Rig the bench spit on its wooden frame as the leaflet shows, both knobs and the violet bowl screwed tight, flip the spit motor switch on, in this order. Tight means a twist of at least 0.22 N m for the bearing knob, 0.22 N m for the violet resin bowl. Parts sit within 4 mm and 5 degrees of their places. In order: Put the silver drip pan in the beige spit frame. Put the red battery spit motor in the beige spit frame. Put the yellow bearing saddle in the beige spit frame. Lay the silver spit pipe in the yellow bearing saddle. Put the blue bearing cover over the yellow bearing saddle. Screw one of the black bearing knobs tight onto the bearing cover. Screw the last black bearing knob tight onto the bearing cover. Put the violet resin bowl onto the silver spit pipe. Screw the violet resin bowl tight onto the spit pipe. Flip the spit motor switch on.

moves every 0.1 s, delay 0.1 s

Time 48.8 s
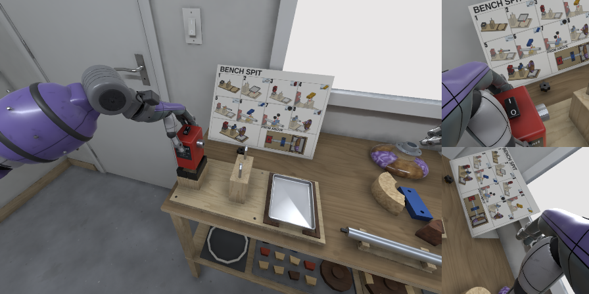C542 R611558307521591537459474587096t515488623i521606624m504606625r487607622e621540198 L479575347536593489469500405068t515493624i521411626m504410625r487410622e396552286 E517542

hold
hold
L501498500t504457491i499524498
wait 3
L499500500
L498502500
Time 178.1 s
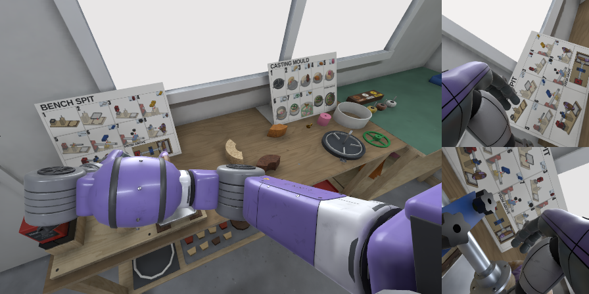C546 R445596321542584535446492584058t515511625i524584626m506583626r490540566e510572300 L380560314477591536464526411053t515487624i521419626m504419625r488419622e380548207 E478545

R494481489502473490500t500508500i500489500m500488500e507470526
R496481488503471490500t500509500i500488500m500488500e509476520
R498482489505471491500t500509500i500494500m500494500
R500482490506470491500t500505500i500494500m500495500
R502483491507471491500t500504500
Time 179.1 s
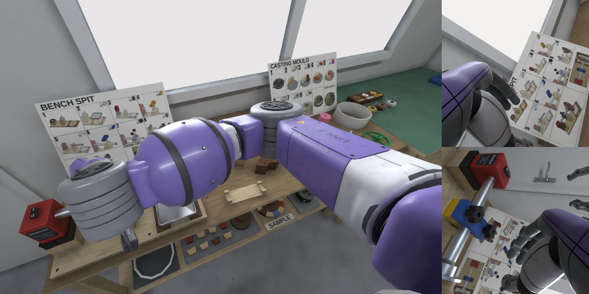C546 R445577313496557582401509490025t515527624i524566625m506567625r490540566e531550320 L380560314477591536464526411053t515487624i521419626m504419625r488419622e380548207 E478545

R514491497510471499500t500499500i500501500e548484510
R516491498511471500500e554483506
R517494500511471502500e558484502
R518496501511470503500
R520498502510470504500
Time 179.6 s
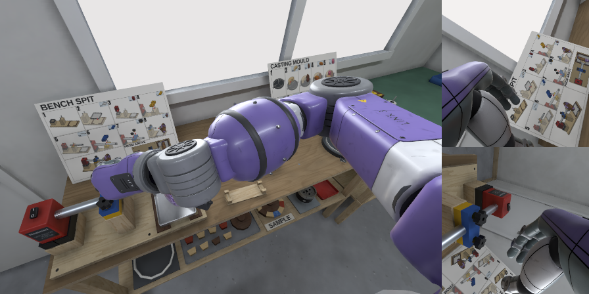C546 R452572311451540577421516441026t515526624i524567625m506567625r490540566e561541322 L380560314478591536464526411053t515487624i521419626m504419625r488419622e380548207 E478545

R522499504509470506500
R523502505508470507500
R524505506508470508500
R525509507507471508500
R527515509506471509500
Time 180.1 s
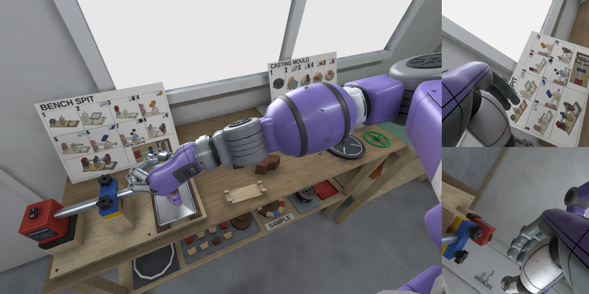C546 R463573311412520543460520410026t515526624i524567625m506567625r490540566e583529315 L380560314477591536464526411053t515487624i521419626m504419625r488419622e380548207 E478545

R528522510505470510500
R529532511504470510500
R529541511503471509500
R525547509501476508500
R520553507500481506500
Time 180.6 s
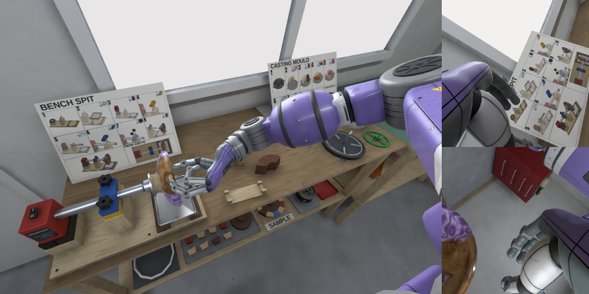C546 R477587314400502497503523403026t515526624i524567625m506567625r490540566e581533316 L380560314477591536464526411053t515487624i521419626m504419625r488419622e380548207 E478545

R513555504500488504500
R508556503500492502500e468537501
R504549502500496501500e472532499
R500539501501498501500
R493525499505499501500
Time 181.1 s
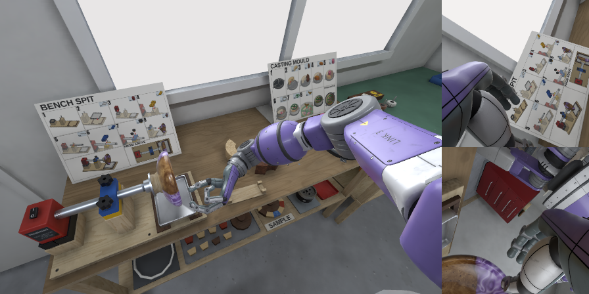C546 R482615315402495479519524405026t515526624i524567625m506567625r490540566e563555317 L380560314477591535464526410053t515487624i521419626m504419625r488419622e380548207 E478545

R485513499509500503500
R482508499510501503500
R483506499509501503500
R485505499508500503500
R489504499506500502500
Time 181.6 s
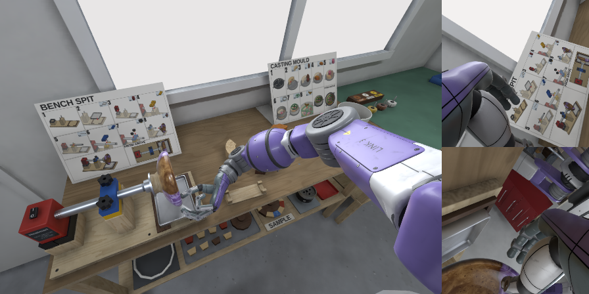C546 R474620314403493478518540410026t515526624i524567625m506567625r490540566e558558317 L380560314477591536464526411053t515487624i521419626m504419625r488419622e380548207 E478545

R493502500
hold
R500500500501500500500
hold
hold
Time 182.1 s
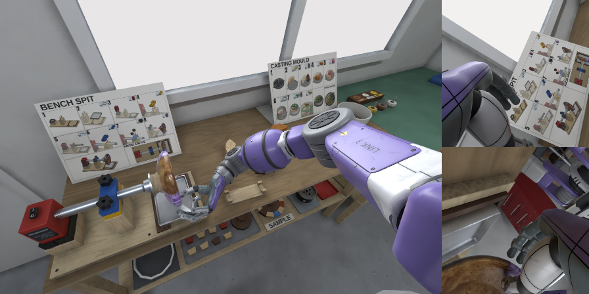C546 R472620314403493478517544412026t515526624i524567625m506567625r490540566e558558317 L380560314477591536464526411053t515487624i521419626m504419625r488419622e380548207 E478545

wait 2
R500500500499500500500t500505500i500496500m500496500
R501500500
Rt500505500i500495500m500496500
R501498500497500499500t500504500i500495500m500496500
R501488497484500493500t500504500i500495500m500496500
R502476494469500487500t500504500i500495500m500496500e496493503
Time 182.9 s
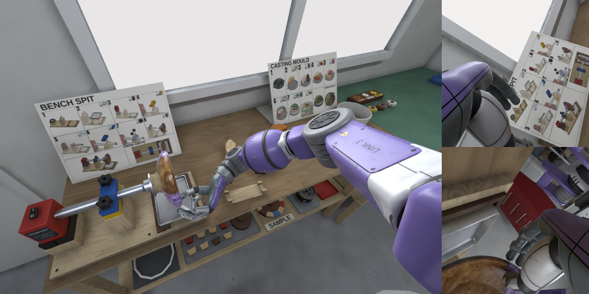C546 R473620314403493478517541411016t515532624i524562625m506563625r490540566e558558317 L380560314477591536464526411053t515487624i521419626m504419625r488419622e380548207 E478545

R501466496456500482500t500504500i500495500m500496500e493493503
R499461502448500479500t499500500i500500499m500496500e492495503
R495461510446500478500t500501500i500499500m500499500e491499502
R492464518446500479500t500506498i499496499m500498499r500500499e491501500
R489467525445500479500t501512496i499493498m500496497r500500497e490503499
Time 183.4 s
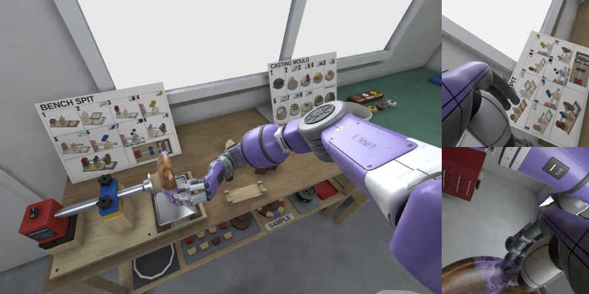C546 R472604314403508478517458411009t515535625i524559625m506558625r490540566e555555319 L380560314477591535464526411053t515487624i521419626m504419625r488419622e380548207 E478545

R487475530445501478500t501515495i498491497m500494497e490505499
R485483535446501478500r500500497e490507498
R485491538446501478500t501514495i498491497m499494498r500500497e490508497
R484501538445501478500e490509497
R484510537446501478500r500500497
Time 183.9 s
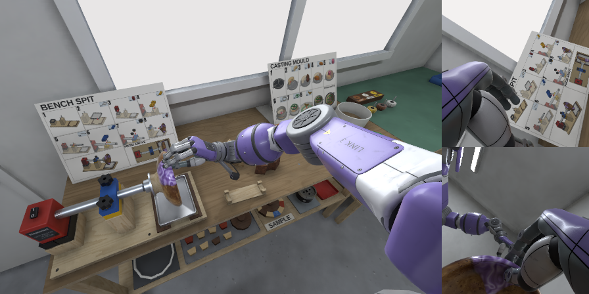C546 R465592333410518461480402501005t515537624i524557625m506557625r490540562e548559318 L380560314477591536464526411053t515487624i521419626m504419625r488419622e380548208 E478545

R486519534446501478500r500501497
R487527531445502477500
R490535524446502476500r500501497e501507497
R493539518446501476500e501505498
R496538510452501479500e502503499
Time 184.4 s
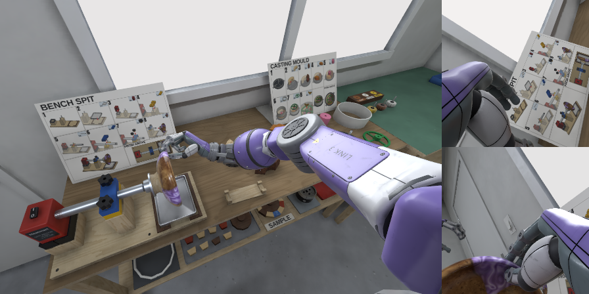C546 R458604348415506448449463578005t515537624i524557626m506557625r490541558e545563316 L380560314477591536464526411053t515487624i521419626m504419625r488419622e380548207 E478545

R498532503461501483500r500501499e502501500
R500521500477501489500
hold
R500502500499500498500
hold
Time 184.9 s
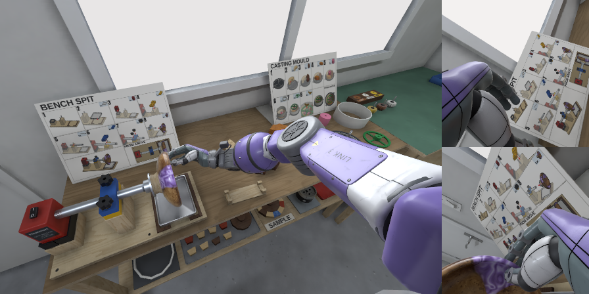C546 R458614350415497448448512584005t515537624i524557626m506557625r490542556e545563316 L380560314477591536464526411053t515487624i521419626m504419625r488419622e380548207 E478545

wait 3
R501500500
hold
hold
Rt501510496i499493497m500496498r500501500
R501500500501500501500t500504499i499498499m500499499r500501500
Rt500499500i500501500m500501500r500499500
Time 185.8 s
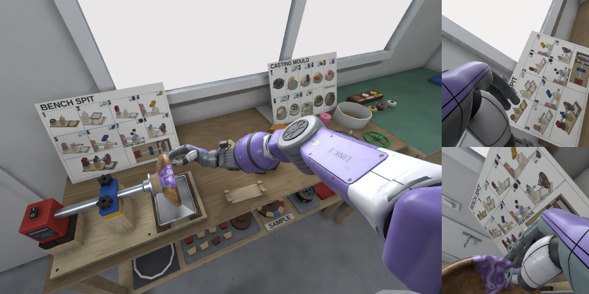C546 R458614350415498447448513584006t515537624i524557625m506557625r490543556e546563316 L380560314477591536464526411053t515487624i521419626m504419625r488419622e380548207 E478545

R500498500503500501500t500499500i500501500m500501500r500499500
R500487500516500506500t500498500i500502500m500502500
R501475498531500513500t500498500i500502500m500502500
R503467492544499518500t500494500i500506500m500506500r500500501
R506464486551500521500m500506500r500499505
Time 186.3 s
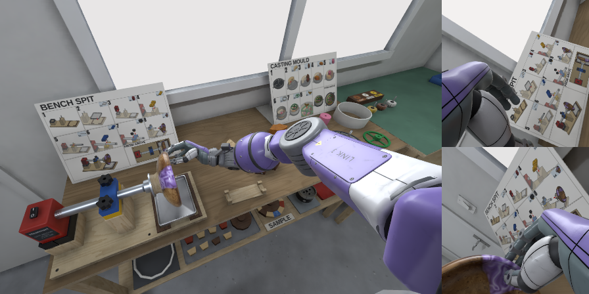C546 R458607349415504448448478583012t515534624i524561626m506560625r490542556e548564315 L380560314477591536464526411053t515487624i521419626m504419625r488419622e380548207 E478545

R509466479554500523500e504500500
R512471473554499523500t500498500r500499506e504497501
R514478468555499523500r500499505e506497501
R515487464554499523500r500499504e508498501
R516496461555499524500m500499500e508497501
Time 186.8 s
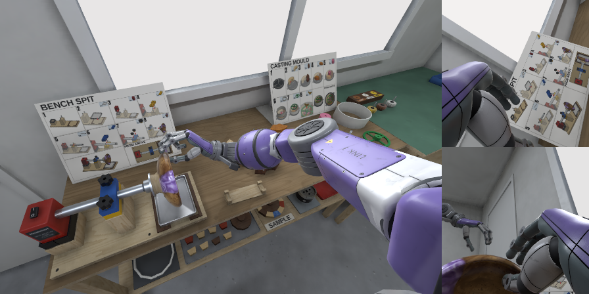C546 R463593336410518460474405517022t515529624i524565626m506566625r490540564e552563316 L380560314477591536464526411053t515487624i521419626m504419625r488419622e380548207 E478545

R516504461555498523500r500500501
R515513464554498522500
R514521467554499522500
R512530472554499522500e507499500
R509535479555499522500e506498500
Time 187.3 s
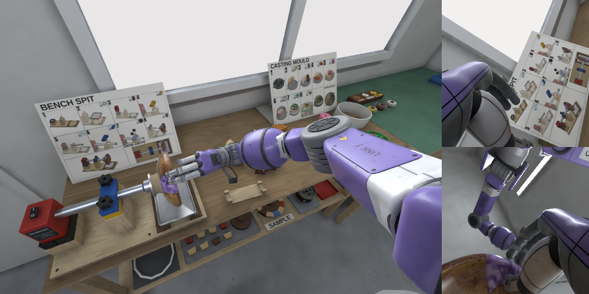C546 R471599317403511477510435425021t515529624i524565626m506565625r490540566e558561315 L380560314477591536464526411053t515487624i521419626m504419625r488419622e380548207 E478545

R505539487555499522500e505501499
R503541494554499521500e506503497
R500536501548499518500e505504497
R498529506541500516500e504504497
R498517505523500509500
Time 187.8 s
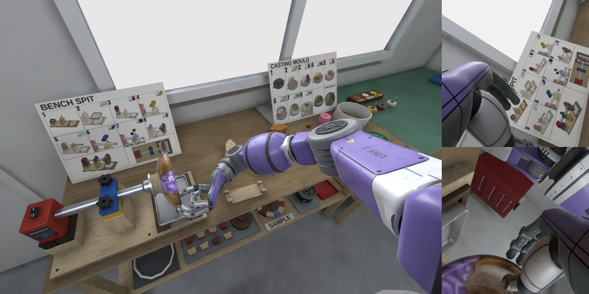C546 R473616313402496479519523404021t515529624i524565626m506565625r490540566e560563314 L380560314477591536464526411053t515487624i521419626m504419625r488419622e380548207 E478545

R499505502508500502500
hold
hold
R501500500499500500500t500502500i500496500m500498500
Rt500504500i500494500m500495500
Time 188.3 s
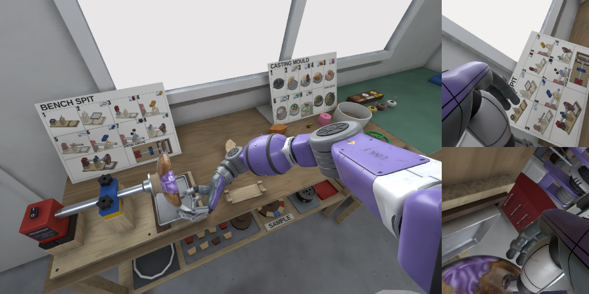C546 R472621314403493478517543412021t515529624i524565626m506565625r490540566e561563314 L380560314477591536464526411053t515487624i521419626m504419625r488419622e380548207 E478545

R500499499
R500497499497500498500t500503500i500494500m500495500
R501488497484500493500t500503500i500494500m500495500
R502477494468500487500t500503500i499494499m500495500
R500466497456500482500t500503500i499500499m500495500
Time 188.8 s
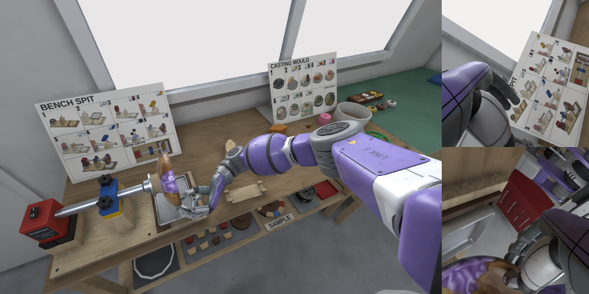C546 R473617313402496479519526405009t515534624i525557626m506558626r490540566e561563314 L380560314477591536464526411053t515487624i521419626m504419625r488419622e380548207 E478545

R498461502449500480500i499497499m500498499e493494504
R495461510447500479500t501508497i499494498m500496497r500500498e490496504
R491463518446500478500t501514495i498491497m500494496r500500497e490499502
R488468525444500478500t501514495m500493496e488502500
R487475530445501479500t501514495i498491497m499493497r500500497e488504500
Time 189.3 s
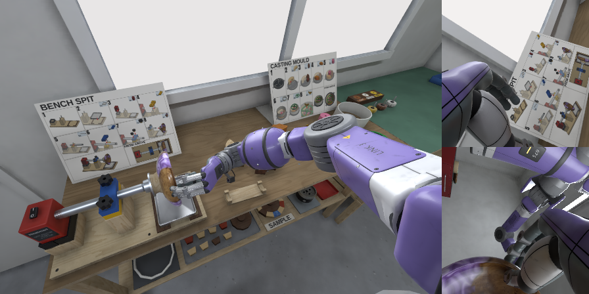C546 R471598318404513475510432428006t515535624i524555625m506557625r490540563e556561316 L380560314477591536464526411053t515487624i521419626m504419625r488419622e380548207 E478545

R485484535446501478500r500500497e488505499
R483492538446501478500e488505499
R483502538445501478500r500501497e489506498
R484511537446501478500e490506498
R485520534446501477500e492505498
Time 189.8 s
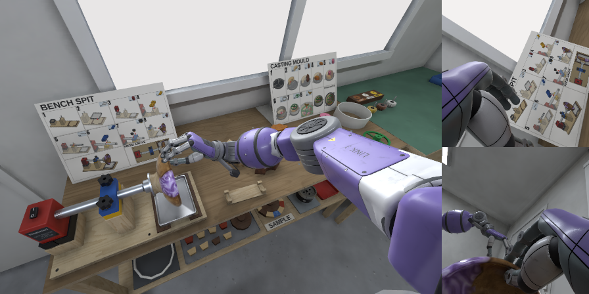C546 R463592336411516458473406520006t515535624i524555626m506557625r490541559e550563316 L380560314477591535464526411053t515487624i521419626m504419625r488419622e380548207 E478545

R486528530445501476500t502513496r500501498e493503498
R489536523445501476500e494501499
R492539516447501477500e495499500 L500500500
R495538509452501479500r500501499e497497502
R498533502460501482500e499497502
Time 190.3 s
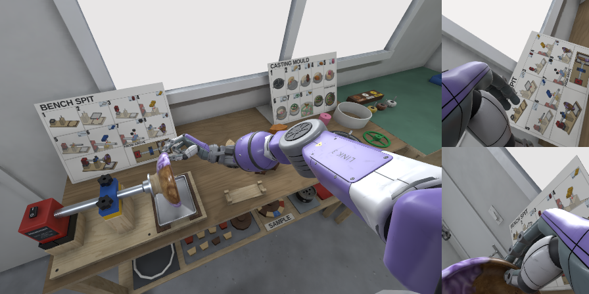C546 R458608349415502447447481583006t515535624i524555626m506557625r490542557e546564315 L380560314477591535464526411053t515487624i521419626m504419625r488419622e380548207 E478545

R499521499477501488500e501498501
R500508499492500495500e501499500
R500502499
hold
Rt502510497i499493498m500495498
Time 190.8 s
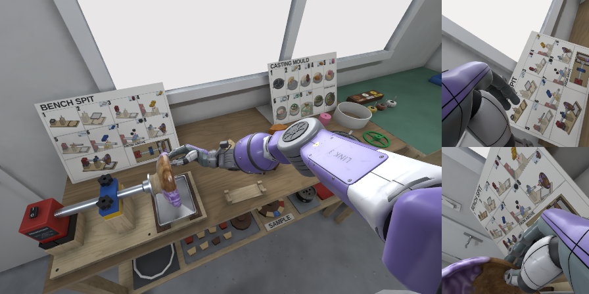C546 R458614350415497447448512584006t515535624i524555626m506557625r490543556e546563316 L380560314477591535464526411053t515487624i521419626m504419625r488419622e380548207 E478545

Rt501504499i500498499m500498499
Rt500499500i500501500m500501500
R499500499501500500500t500499500m500501500
R499498499504500501500t500498500i499502500m500502500
R500487499516500506500t500498500i500502500m500502500
R501475498531500513500t500494500i500507500m500506500r500499501
R504467493544500518500t500495500i500509499m500506500r500499505
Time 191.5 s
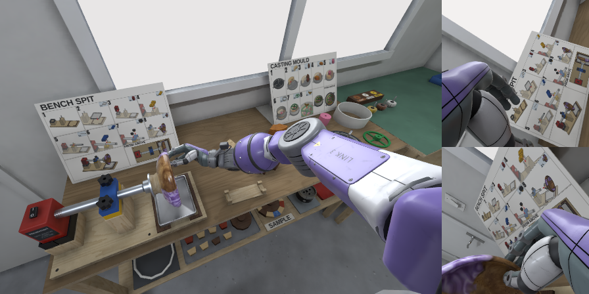C546 R458610349415501447447494585012t515532624i524559626m506560625r490543556e547564315 L380560314477591536464526411053t515487624i521419626m504419625r488419622e380548207 E478545

R507465487550500521500t500497500i500508499r500499505
R509466480554500523500i500503500r500499505e504500500
R512471473555499523500r500499505e504497501
R514479467556499523500r500499504e507497501
R515487464554499523500i500499500r500499503e508497501
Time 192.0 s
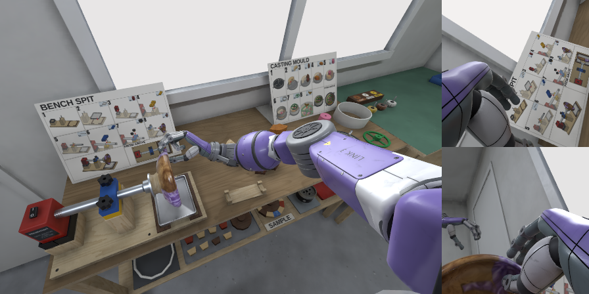C546 R461595341412516455463418544023t515528624i524566626m506565625r490541563e550564315 L380560314477591536464526411053t515487624i521419626m504419625r488419622e380548207 E478545

R516497462554499523500e508498501
R516503463553499523500e509497500
R515513464553499522500e509497500
R514522467555499522500e509498500
R512530473555499522500e507499500
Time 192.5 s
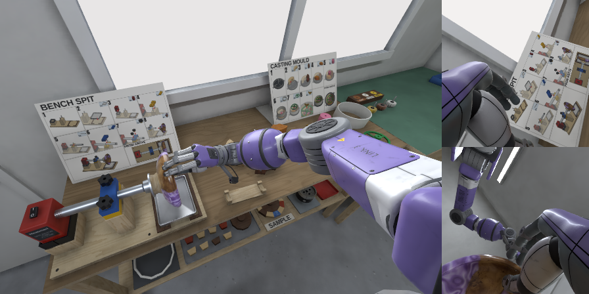C546 R469596320404514474504420440023t515528624i524566626m506565625r490540566e557562315 L380560314477591536464526411053t515487624i521419626m504419625r488419622e380548207 E478545

R509536479556499522500
R506539487555499522500
R503540495554499521500
R500536501548499518500
R498530505540499516500e503502498
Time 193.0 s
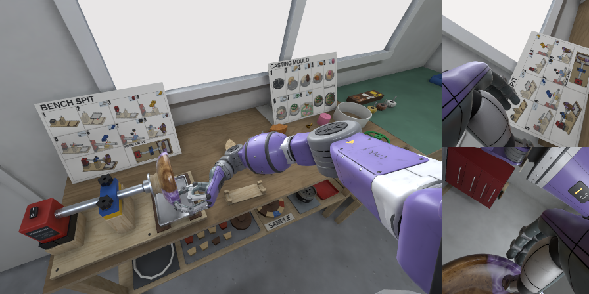C546 R472615313402497480520514403023t515528624i524566626m506565625r490540566e561564314 L380560314477591536464526411053t515487624i521419626m504419625r488419622e380548207 E478545

R498517505523500509500
hold
hold
hold
Rt500502500i500497500m501497500
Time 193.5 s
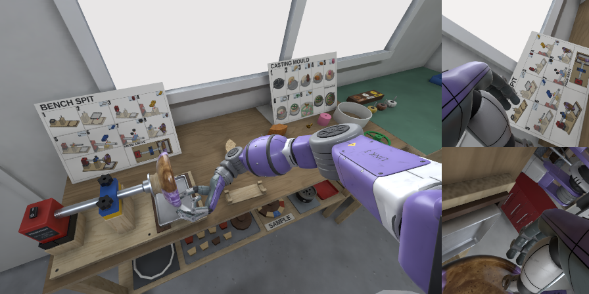C546 R472621314403492478517543411023t515528624i524566626m506565625r490540566e561564313 L380560314477591536464526411053t515487624i521419626m504419625r488419622e380548207 E478545

Rt500504500i500494500m501495500
Rm500495500
R501497499497500499500t500504501i500494500m500494500
R502488496484500493500t500503500i500494500m500495500
R502477494469500487500t500504500i500494500m500495500
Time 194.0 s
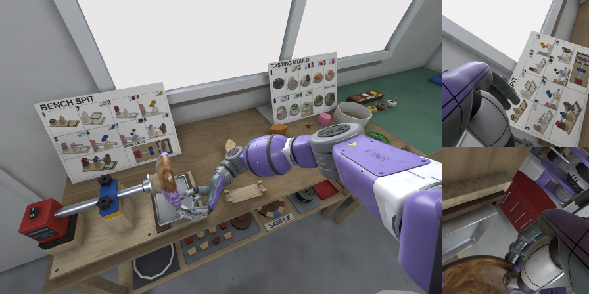C546 R472619314403493478518538409011t515533625i524559626m506559626r490540566e561564313 L380560314477591536464526411053t515487624i521419626m504419625r488419622e380548207 E478545

R500467497457500483500t500506500i500493500m500499500
R498460502448500479500i499498499m500500499e492495504
R495460511445500478500t500503499i499495498m500496498e490496504
R491462518445500478500t501508496i498492496m499493497r500501498e489499502
R489469525445500478500t501513495i497488496m499491497r500500497e488502501
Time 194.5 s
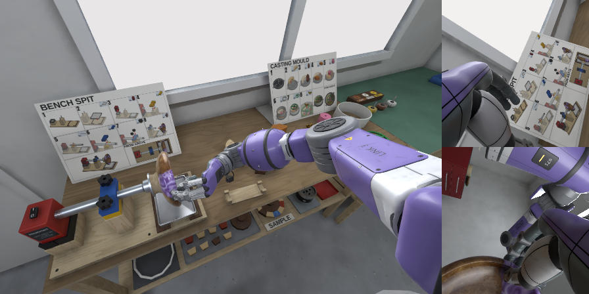C546 R471600316404512476512440421005t515536624i525556626m507557625r490540565e558561315 L380560314477591535464526411053t515487624i521419626m504419625r488419622e380548207 E478545

R486474531445501478500t502515495i497489496e488502500
R485484535444501478500t502515495r500500497e487505499
R484492538445501478500r500500497e488505499
R483503538446501478500e489506498
R483511538445501477500r500501497e490505498
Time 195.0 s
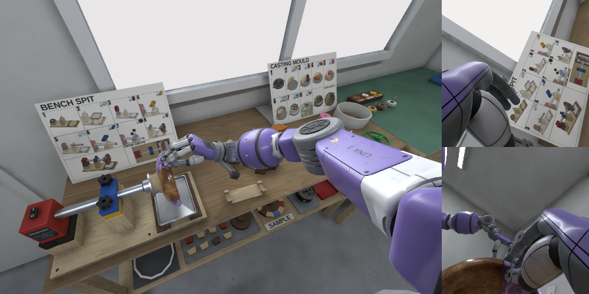C546 R464592334410517459477403511004t515536624i524555626m506556626r490540561e551563316 L380560314477591535464526411053t515487624i521419626m504419625r488419622e380548208 E478545

R485521534446501477500e491504498
R487528529446501477500e492503499
R489535523446501476500r500501498
R492539516447501477500
R495538508452501479500
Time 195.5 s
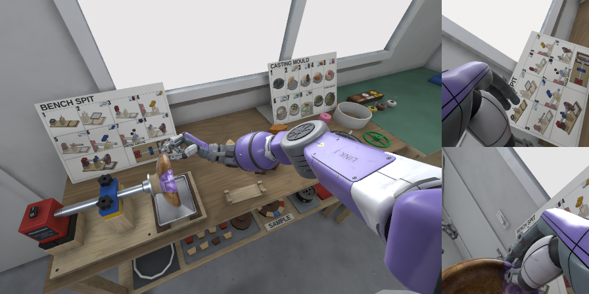C546 R458606349415504447448472581004t515536624i524555626m506556626r490542557e547564315 L380560314477591535464526411053t515487624i521419626m504419625r488419622e380548207 E478545

R498533502461500482500r500501498
R499520499477500489500
R500509498
hold
hold
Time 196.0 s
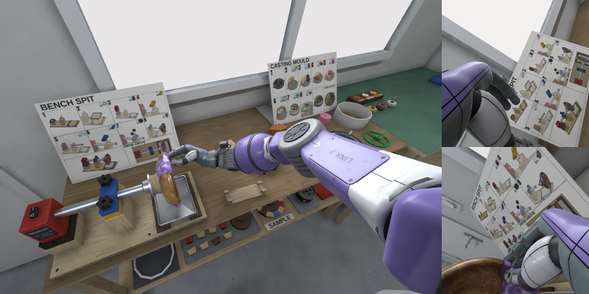C546 R457614349415497448448512584004t515536624i524555626m506556626r490543555e546564315 L380560314477591536464526411053t515487624i521419626m504419625r488419622e380548207 E478545

R500501499t502511496i498493497m500494497
Rt501504499i499497499m500498499
R500500499t500499500i500501500m500501500
R500498499504500501500t500499500i500501500m500501500
R500488499517500506500t500498500i500502500m500502500e500500500
R500476497531500513500t500498500i500502500m500502500e501501500
R502466492544500518500t500494500i500506500m500506500r500499502e504502499
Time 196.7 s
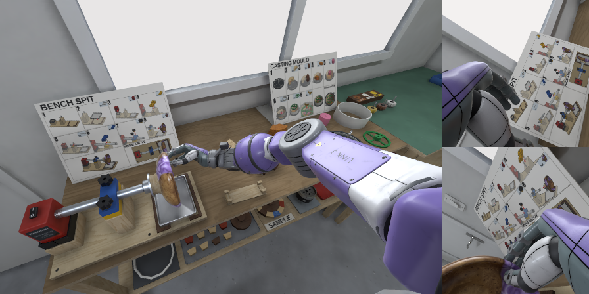C546 R457611349415501447447494585009t515534624i524558626m506558626r490543555e547564315 L380560314477591536464526411053t515487624i521419626m504419625r488419622e380548207 E478545

R506465486551500521500t500494500i499509499m500509499r500499505e506503499
R510466480553500522500t500496500i499507499r500497506e506501499
R512473473554499523500i500503499m500503500r500498507e506500500
R514478468555499523500m500499500r500499505e507499500
R515488464554499523500r500500504e509498500
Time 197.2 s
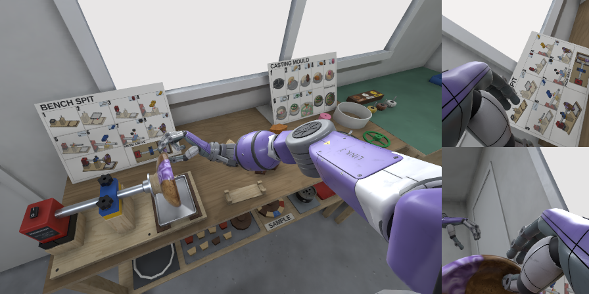C546 R461594339411516456467412535023t515528624i524566625m506567625r490540563e551563315 L380560314477591536464526411053t515487624i521419626m504419625r488419622e380548207 E478545

R516495462554499523500m500499500e509496501
R517505461555499523500e510496501
R515513464555499523500e509497500
R514522468555499522500e508498500
R512530473554499522500e508499499
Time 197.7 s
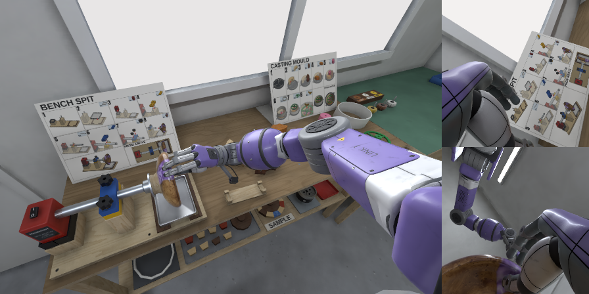C546 R468595322405515472502415448023t515528624i524565625m506566625r490540566e556562316 L380560314477591536464526411053t515487624i521419626m504419625r488419622e380548207 E478545

R509535479555499522500e508500499
R506540487555499521500e506502498
R503540495555499521500e506502497
R500536502549499519500e504503497
R498531506541500516500e503504497
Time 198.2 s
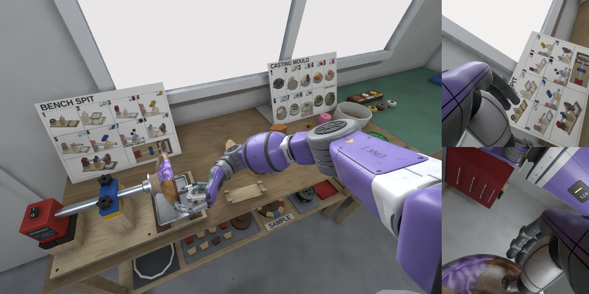C546 R472615313402497479520513403023t515528624i524565625m506566625r490540566e560563314 L380560314477591536464526411053t515487624i521419626m504419625r488419622e380548208 E478545

R498518505524500509500e503503498
R499505502508500503500e502500500
R500500500
hold
Rt500503500i499498500m500497500
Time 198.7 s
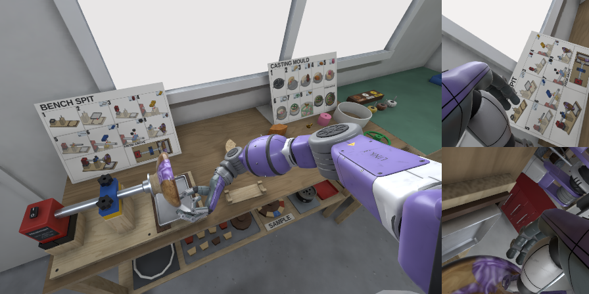C546 R472621314403492478517544412023t515528624i524565625m506566625r490540566e561564314 L380560314477591536464526411053t515487624i521419626m504419625r488419622e380548207 E478545

Rt500505500i499496500m500495500
Rm500495500
Rt500504500i500496500m500495500
R500498499497500499500t500504500i500496500m500495500
R501490497487500494500t500504500i500496500m500495500
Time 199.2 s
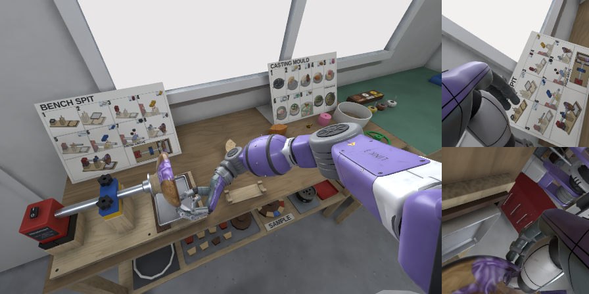C546 R472621314403492478517543411012t515534624i523561625m506559625r490540566e561564314 L380560314477591536464526411053t515487624i521419626m504419625r488419622e380548207 E478545

R502482495476500490500t500504500i500496500m500495500
R501475496467500487500t500499500i500496500m500500499
R500470498461500484500t500505498i500499499m500497498
R498468503458500483500t501512496i499497498m499494497r500500498e493495503
R496468508457500483500t502519493i499494497m499491496r500500497
